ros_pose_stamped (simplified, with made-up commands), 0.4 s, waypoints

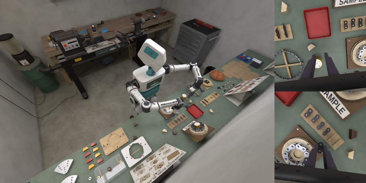R 477 18 959, 0 0 -100, 61 -79 0, 20. L 423 314 1007, 0 0 -100, 1 -100 0, 32. Base. Camera 757 -598 2095, -52 32 -79, 54 84 -1
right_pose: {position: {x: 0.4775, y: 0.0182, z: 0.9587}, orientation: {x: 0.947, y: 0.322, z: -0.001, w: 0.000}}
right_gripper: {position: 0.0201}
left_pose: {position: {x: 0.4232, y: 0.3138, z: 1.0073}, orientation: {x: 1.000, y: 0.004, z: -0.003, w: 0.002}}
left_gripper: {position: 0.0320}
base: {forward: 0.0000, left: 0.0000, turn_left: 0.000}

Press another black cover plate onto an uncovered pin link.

right_pose: {position: {x: 0.4480, y: 0.0285, z: 0.9594}, orientation: {x: 0.894, y: 0.448, z: -0.001, w: 0.002}}
right_gripper: {position: 0.0003}
left_pose: {position: {x: 0.4230, y: 0.3140, z: 1.0070}, orientation: {x: 1.000, y: 0.004, z: -0.003, w: 0.002}}
base: {forward: 0.0000, left: 0.0001, turn_left: 0.000}
